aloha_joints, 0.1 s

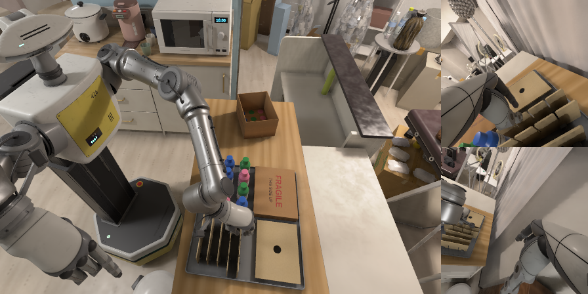R joints 83 106 -47 110 -85 87 -140, 474 -408 430, 0 0 -100, 98 -20 0, 71, tips 9 -10 133, 17 108 136, 6 47 81, -11 43 72. L joints 109 3 -111 49 -97 59 -92, 723 -175 117, 10 2 -99, -98 -18 -11, 4, tips 16 -35 134, 17 -64 135, 7 -47 80, -11 -43 72. Torso joints 735. Base. Camera 737 -447 900, -19 59 -78, 95 30 0
[1.897, 0.046, -1.939, 0.853, -1.689, 1.026, -1.604, 0.04, 0.016, -0.035, 0.134, 0.017, -0.064, 0.135, 0.007, -0.047, 0.080, -0.011, -0.043, 0.072, 1.445, 1.857, -0.826, 1.928, -1.476, 1.511, -2.437, 0.69, 0.009, -0.010, 0.133, 0.017, 0.108, 0.136, 0.006, 0.047, 0.081, -0.011, 0.043, 0.072, 0.735, 0.000, 0.000, 0.000]

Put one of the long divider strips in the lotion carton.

[1.890, 0.043, -1.943, 0.855, -1.695, 1.022, -1.596, 0.04, 0.016, -0.035, 0.134, 0.017, -0.065, 0.136, 0.007, -0.047, 0.080, -0.011, -0.043, 0.071, 1.445, 1.857, -0.826, 1.928, -1.476, 1.512, -2.437, 0.69, 0.009, -0.010, 0.133, 0.017, 0.112, 0.134, 0.006, 0.047, 0.081, -0.011, 0.043, 0.072, 0.734, 0.000, 0.000, 0.000]
